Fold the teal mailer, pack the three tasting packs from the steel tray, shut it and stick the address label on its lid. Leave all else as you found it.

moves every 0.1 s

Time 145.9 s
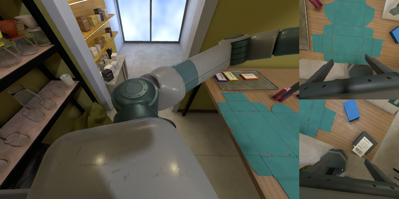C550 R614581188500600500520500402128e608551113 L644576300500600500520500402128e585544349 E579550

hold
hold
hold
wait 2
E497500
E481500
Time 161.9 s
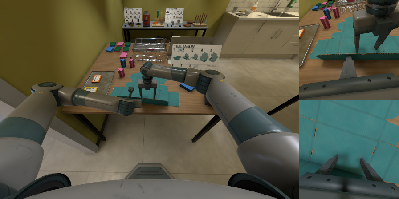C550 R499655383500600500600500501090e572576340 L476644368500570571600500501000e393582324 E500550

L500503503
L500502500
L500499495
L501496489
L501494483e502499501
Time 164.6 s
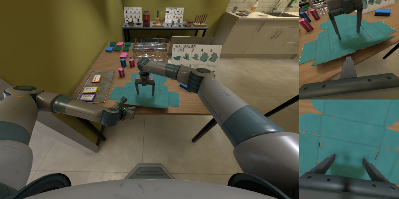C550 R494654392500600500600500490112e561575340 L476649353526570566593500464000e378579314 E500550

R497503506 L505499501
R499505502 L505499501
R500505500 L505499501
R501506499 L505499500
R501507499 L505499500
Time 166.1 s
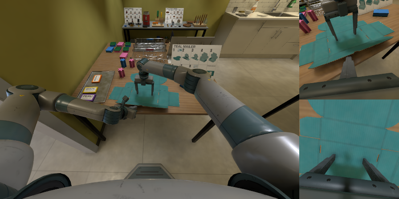C550 R493655395500600500599500488112e557576341 L478649355527570566593500462000e379579316 E500550

L502491508
L503487511
L503486512
L503486514
L503488515
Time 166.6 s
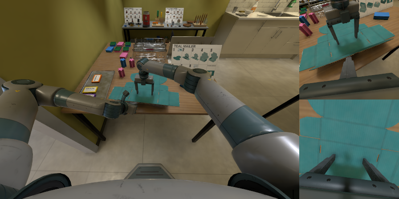C550 R493654395500600500599500488112e558575341 L479643360527571566593500462000e380573318 E500550

L503490516
L502491517e503488504
L502493519
L502495520
R502507498500500500500 L502498520
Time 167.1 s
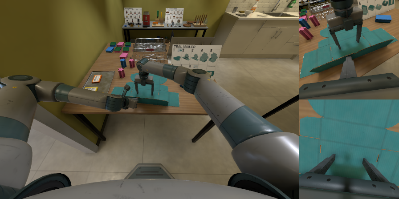C550 R493655395500600500599500488112e557576341 L480641368527571565593500462000e381570320 E500550

L502501520
L502503520
L502505519
L502508518e507501505
L502510517
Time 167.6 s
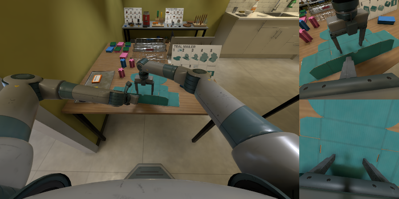C550 R493655395500600500599500488112e558576341 L481642376527570566592500462000e382569322 E500550

L502511515
L501511513
L501510510
L500508507
L500506504
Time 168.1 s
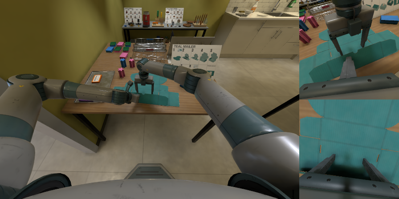C550 R493655395500600500599500488112e558576341 L482645381527570566592500462000e384570323 E500550

L500504503
L500504503
hold
L500503502
L500502501
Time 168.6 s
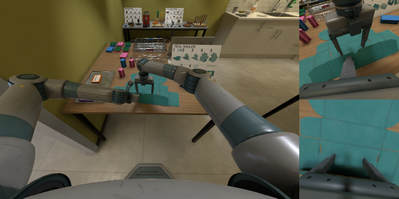C550 R493655395500600500599500488112e558576341 L482646381527570566593500462000e385570323 E500550

L500499498
L500496494
L499492487e497495499
L499490481
L498490476
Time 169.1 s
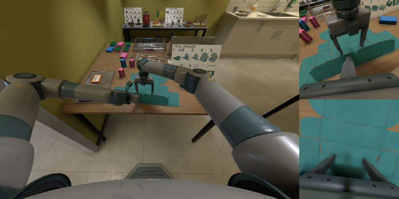C550 R493655395500600500599500488112e558575340 L481642377527570566593500462000e384569322 E500550

L498492474
L497496473
L497500472e494505495
L497504473
L498506476
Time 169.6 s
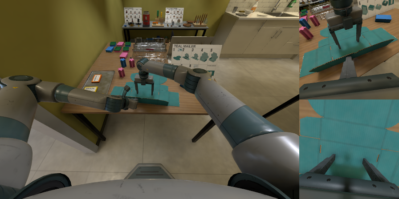C550 R493654395500600500599500488112e558575341 L480641365527570566593500462000e381570320 E500550

L499504484
hold
hold
hold
hold
L502499506
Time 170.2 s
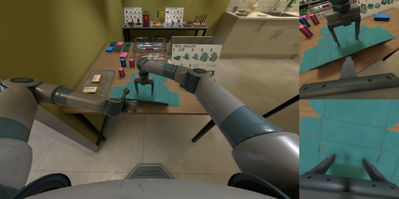C550 R493654395500600500599500488112e558575341 L479642362527570566593500462000e380572319 E500550

L503498512
L503496518e504491505
L503496522
L503498524
L503501524
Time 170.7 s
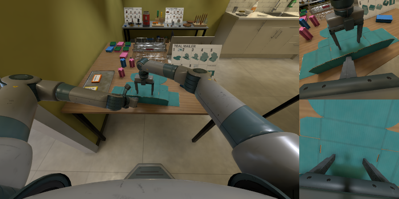C550 R493654395500600500599500488112e558575341 L480641370527571566593500462000e381569321 E500550

L504505524
L504507523
L504509520e509502505
L504510517
L503510515
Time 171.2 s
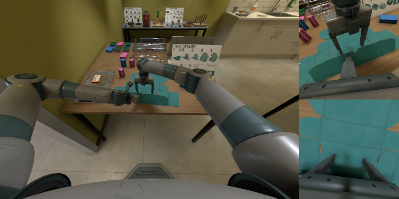C550 R493655395500600500599500488112e558576340 L481645379527571565593500462000e384570323 E500550

L502511512
L501511510
L501513509
R501507498 L501515510
L501516511
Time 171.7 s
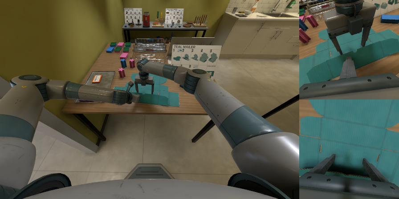C550 R493655396500600501599500488112e558576341 L482647383527570566592500462000e386572324 E500550

L501516511
L501516510
hold
L501515509
hold
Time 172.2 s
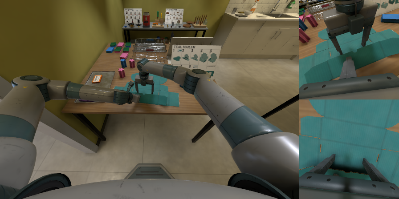C550 R493655396500600501599500488112e557576342 L482648384527570566592500462000e386572324 E500550

hold
hold
hold
hold
hold
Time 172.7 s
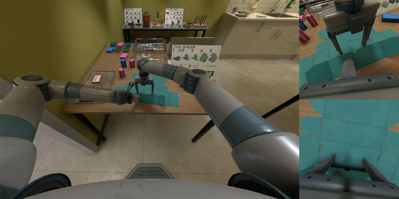C550 R493655396500600501599500488112e557576342 L482649384527570566593500462000e386573324 E500550

hold
hold
hold
hold
hold
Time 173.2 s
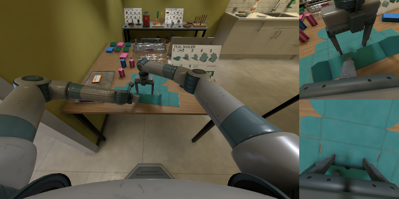C550 R493655396500600501599500488112e557576341 L482650384527571565593500462000e386573324 E500550

hold
hold
L501503502
L501498499
L500494496e499495501
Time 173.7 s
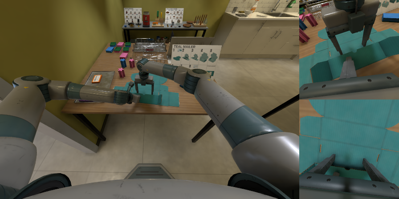C550 R493655395500600500599500488112e557576341 L482649383527571566593500462000e386573323 E500550

L499491493
L499489489
L498488485
L498487481
L498487478
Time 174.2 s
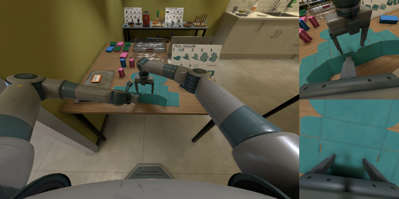C550 R493655395500600500599500488112e558575341 L481643377527570566593500462000e384569322 E500550

L499489475
L499491474e494498496
L498496473
L498500474
L498505475
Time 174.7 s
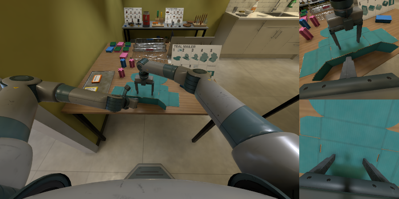C550 R493655395500600500599500488112e558576340 L480641366527570566593500462000e381570320 E500550

L498507478e497509496
L497509481
L496510483
L497510486
L499509488
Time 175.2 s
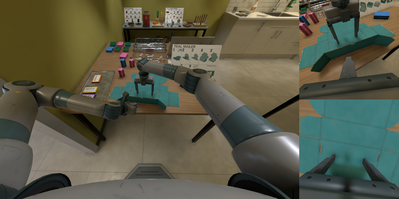C550 R493655395500600500599500488112e558575340 L478645358527570566593500462000e379575318 E500550

hold
hold
hold
hold
R501504498 L491489498497500499500
R501501497 L481478497493500498500e477468489
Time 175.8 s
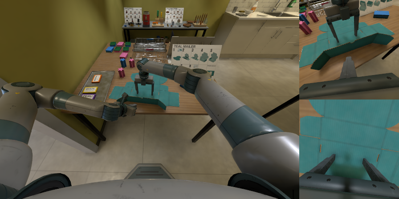C550 R493655395500600500599500488112e558575340 L477645357527571565593499462000e378575317 E500550

R501498497 L474469496491500498500
R500496496 L473468494490501498500
R500495493 L473469495490501497500
R499494491 L474472497490501497500
R499496489500501500500 L473479501489500495500
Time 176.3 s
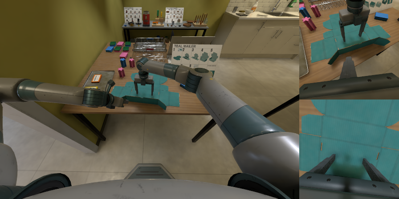C550 R493653392500600500599500488112e560575340 L465631355531579553592489462000e365557306 E500550

R499498489e501501500 L474486507488501493500e476471472
R498500488500501500500 L474491511487501491500
R497499486 L475493514487501490500
R497500483 L475494515486501490500
R497500480 L475493517486501490500
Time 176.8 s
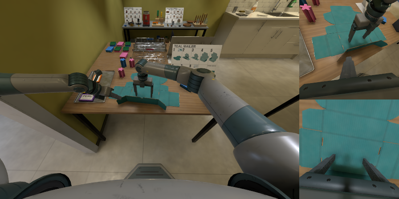C550 R492653387500600500599500487112e562575340 L453628361543583536589470465000e355547295 E500550

R497501477 L475494519487501489500
R497501476 L477497520487500489500
R497499476 L481503522487500489500
R497498477 L487507525487499488500
R498498479 L492512529487499488500
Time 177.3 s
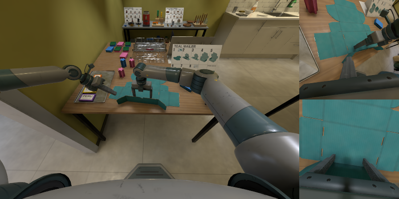C550 R490653377500600500599500487112e566576340 L444629371557580520581448474000e354549293 E500550

R500499482 L494515532488498487500
R501499486 L496518533488498487500
R501499489 L497519533488497487500
R501499489 L497520533488497488500
R502499488500499500500 L496520533489497489500
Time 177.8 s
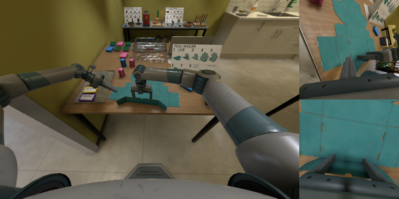C550 R490653371500600500599500487112e569577340 L441638386571570507570430488000e363562304 E500550

R501499486 L498519530490497490500
R501499485500498500500 L500519525492497491500
R501499483 L503519519494498492500e532536520
R503500481499498500500 L503520515496498494500
R503500481499498500500 L504520514497499495500e534536516
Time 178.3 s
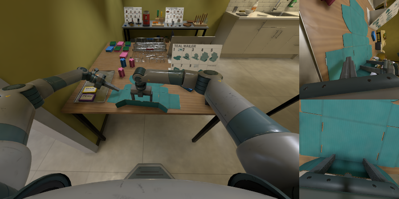C550 R490653364500600500599500489112e571577339 L441646396580560502560420498000e376576314 E500550

R503500481500497500500 L503518514498499495500
R503499481 L503513509498499497500
R503500480500498500500
R503499479499498500500 L501500500500499500500
R502499479499498500500
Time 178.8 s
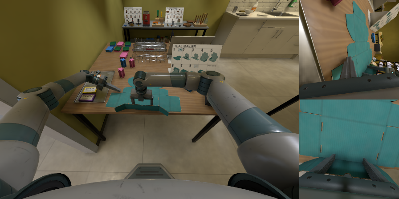C550 R491654356500600500600500493112e574578339 L441651400582557501557418500000e385584318 E500550

R502499480500498500500
R502499480500498500500
R502500480500498500500
R502500479499497500500
R502500479
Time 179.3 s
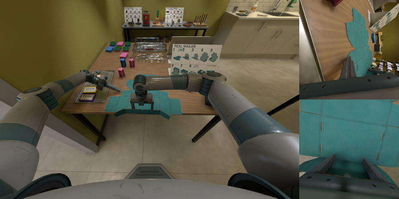C550 R492654348500600500600500496112e576579339 L441651400582557501557418500000e384584318 E500550

R502499480500498500500
R502499482500498500500
R501499484
R501499487
R501499489500499500500
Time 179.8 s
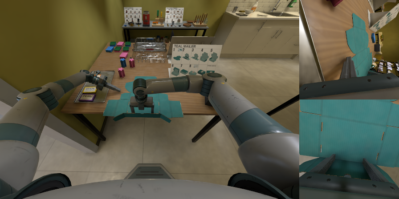C550 R492654341500600500600500498112e576580338 L441651400582557501557418500000e384584318 E500550

R501499490
R501499491
R501499494500499500500
hold
hold
hold
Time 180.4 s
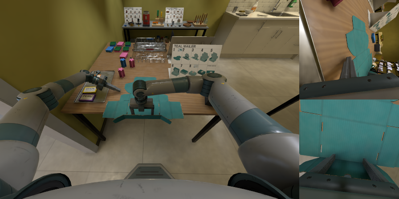C550 R492654339500600500600500500112e576580338 L441651400582557501557418500000e384584318 E500550

hold
hold
L502497497
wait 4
R501501499
R501502500
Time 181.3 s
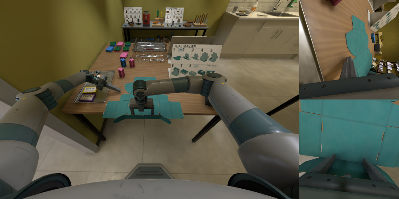C550 R492654339500600500600500500112e576580338 L441651399582557501557418500000e384584317 E500550

R501504500
R501504500501500500500
R501504499503500500500
R501503499505500500500
R501504499507500500500
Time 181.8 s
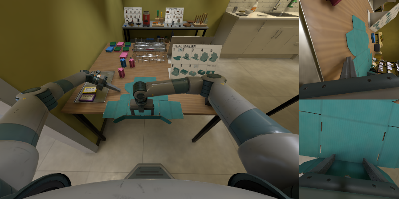C550 R492655339500600503600500500112e576581338 L441651400582557501557418500000e384584317 E500550

R501503500509500500500
R501504500510500500500 L501499499
R501504500510500500500
R501504499510500500500
R501504499510500500500
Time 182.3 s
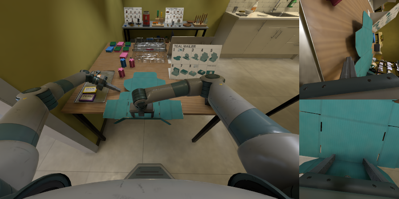C550 R492656339500598518600500499112e576581338 L441651400582557501557418500000e384584318 E500550

R501503499510500500500
R500503499509500500500
R500502499507500500500
R500502499506499500500
R500502499506499500500
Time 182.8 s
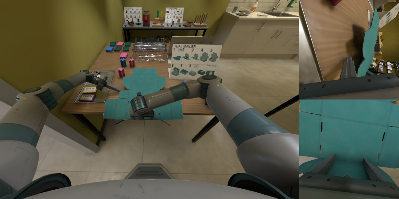C550 R492657339500595531600500499112e573582338 L441651400582557501557418500000e384584317 E500550

R500502500505500500500
hold
R501501500501500500500
hold
hold
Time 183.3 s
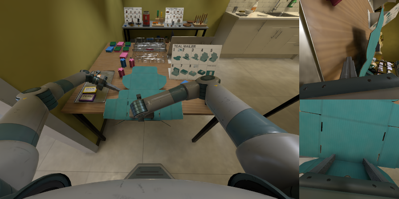C550 R492658340500593536600500500112e572583338 L441651400582557501557418500000e384584318 E500550

L509499499
L517500499
L523500499500501500500
L524500499
L526500499
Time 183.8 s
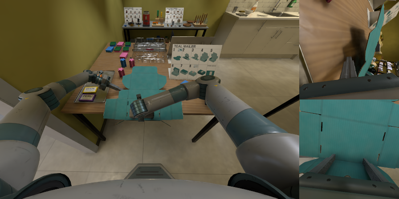C550 R492658340500593536600500500112e572583338 L448651400582557501557418500000e386585318 E500550

R501500499499500500500 L526501500
R501500499497500500500 L526501500500501500500
R501499499494500500500 L525501500
R502498499492500500500 L518500499
R502497499491500500500
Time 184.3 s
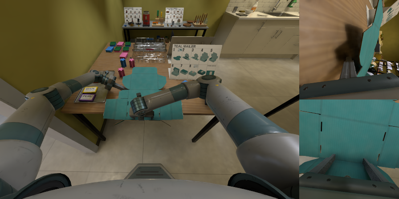C550 R492658339500595530600500500112e573582338 L458652400582557500557418500000e389586320 E500550

R502496499492500500500
R501495500494500500500
R501494501498500500500
R501492502503500500500
R501490503507500500500
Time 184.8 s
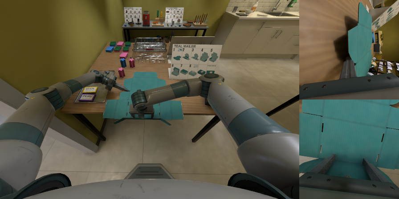C550 R492656339500597523600500500112e575580338 L459652400582557500557418500000e389586320 E500550

R501490505510500500500
R501490510511500500500
R501491515513500500500
R501491519514500500500
R501491520514500500500
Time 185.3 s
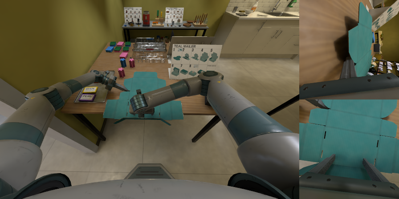C550 R492652345500592540600500500112e573578339 L459652400582557500557418500000e389586320 E500550

R501490520515500500500
R501490521515500500500
R501493519515500500500
R501496517514500500500
R501500515513500500500
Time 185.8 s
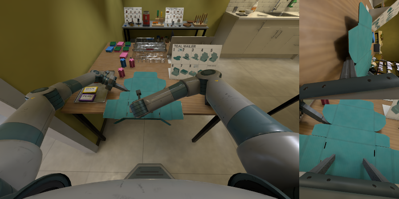C550 R492649354500581559600500500112e571576340 L459652400582557500557418500000e389586320 E500550

R500503514512500500500e492500500
R500505512511500500500e490497501
R500505510510500500500e489495502
R500506506507500500500
R500505503504500500500
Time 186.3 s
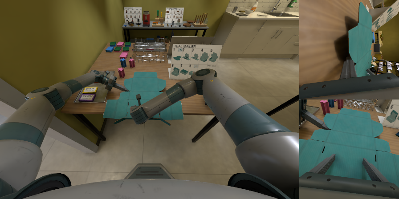C550 R492651359500571571600500500112e567576340 L459652400582557500557418500000e389586320 E500550

R501506501502500500500
R501506500
R501507500
R502507500
R502508500
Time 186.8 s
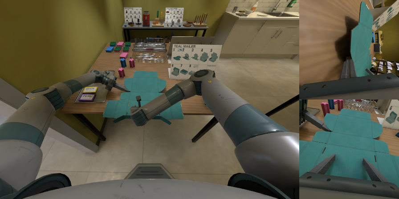C550 R492652360500569573600500500111e566577340 L459652400582557500557418500000e389586320 E500550

R502509499
hold
hold
hold
L505498500
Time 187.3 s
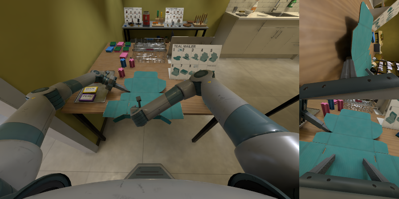C550 R492653360500568573600500500112e566578340 L459652400582557500557418500000e389586321 E500550

L510499501
L514499501
L516499500
L517498499
L516497497500501500500
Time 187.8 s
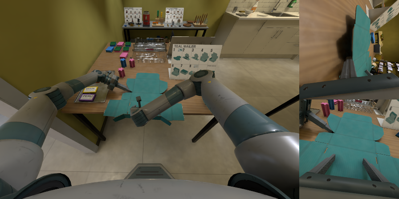C550 R492652360500568573600500500112e566577340 L463652401582557500557418500000e391587321 E500550

L515496496500502500500
L514494495500503500500
L511491494500505500500
L507486492500508500500
L504482488500510499500
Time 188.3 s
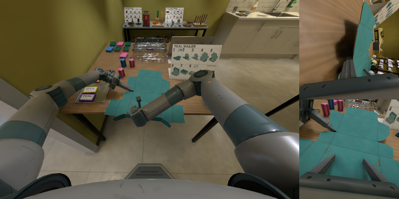C550 R492652360500568573600500500112e566577340 L466649399581558495558419496000e392585323 E500550

L503479484500511499500
L503480481499510499500
L503480480499509500500e498489502
L504482479499507500500
L504484478499506500500
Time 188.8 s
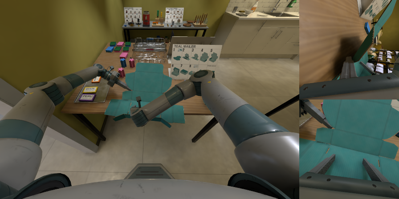C550 R492653360500568573600500500112e566578340 L466641393580558486557419489000e390581323 E500550

L504485475
L504486474
L503487473
L504489473e481495488
L504492473
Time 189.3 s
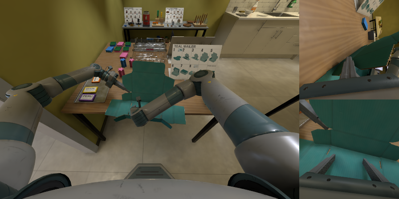C550 R492652360500568573600500500112e566577340 L466636383580558484557419488000e381578318 E500550

L504494474
R502508499 L503498476499500499500
L503500477499499499500
L503502479499496499500
L504503480499494499500e484499485
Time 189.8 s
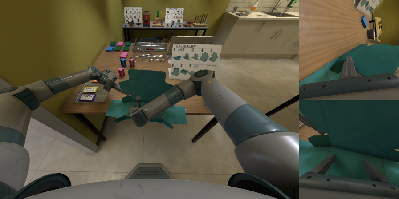C550 R492652360500568573600500500112e566577340 L466636375581558487557418490000e373577311 E500550

L505505482499493500500
L505506483499494500500
L504506487499496500500
hold
hold
